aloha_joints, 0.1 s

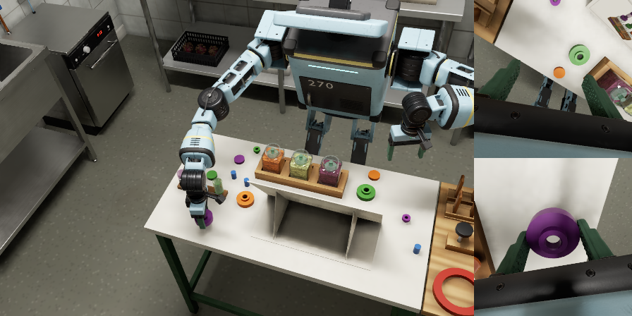R joints 98 27 -85 42 83 -80 -92, 652 -326 53, 0 0 -100, 96 29 0, 66. L joints 117 70 -83 135 -80 97 -92, 341 290 241, 0 0 -100, 38 -92 0, 87. Torso joints 450. Base. Camera 1428 274 1410, -59 -32 -74, -37 92 -11
[2.039, 1.227, -1.442, 2.361, -1.390, 1.699, -1.602, 0.79, 1.708, 0.469, -1.485, 0.732, 1.442, -1.397, -1.604, 0.60, 0.450, 0.000, 0.000, 0.000]

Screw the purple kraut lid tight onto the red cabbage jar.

[2.040, 1.225, -1.442, 2.360, -1.390, 1.701, -1.600, 0.79, 1.799, 0.542, -1.489, 0.914, 1.467, -1.501, -1.719, 0.54, 0.450, 0.000, 0.000, 0.000]
